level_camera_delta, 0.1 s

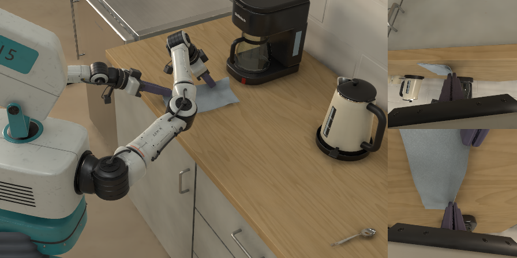R 97 1209 1702, 45 83 31, -39 -13 91, 2. L -58 1210 1641, 85 46 27, -39 19 90, 3. Camera 2126, 2 64 77, 100 -3 0

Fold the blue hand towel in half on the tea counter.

R493508510503500501501 L494508509501499501501
